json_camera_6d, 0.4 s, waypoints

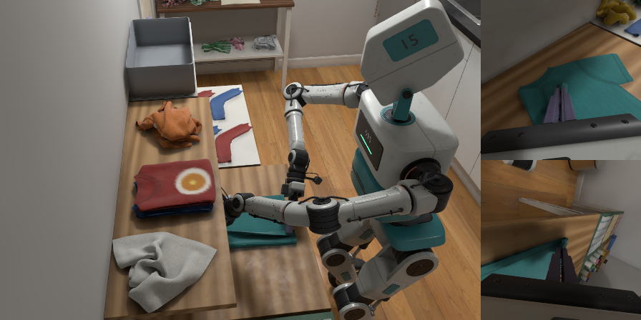R 171 247 1561, -16 97 -16, 9 -15 -98, 3. L -146 230 1571, -61 37 70, 42 -60 68, 4. Base. Camera 2006, 0 -75 -66
{"right": {"position": [0.171, 0.247, 1.561], "rotation": [0.984, 0.167, 0.065, 0.091, -0.147, -0.985], "gripper": 0.003}, "left": {"position": [-0.146, 0.230, 1.571], "rotation": [-0.670, -0.711, -0.213, 0.417, -0.598, 0.685], "gripper": 0.004}, "base": [0.000, 0.000, 0.000]}

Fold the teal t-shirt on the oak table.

{"right": {"position": [0.171, 0.249, 1.562], "rotation": [0.984, 0.168, 0.062, 0.090, -0.162, -0.983], "gripper": 0.002}, "left": {"position": [-0.147, 0.232, 1.573], "rotation": [-0.671, -0.711, -0.208, 0.421, -0.597, 0.683], "gripper": 0.001}, "base": [0.000, 0.000, 0.000]}
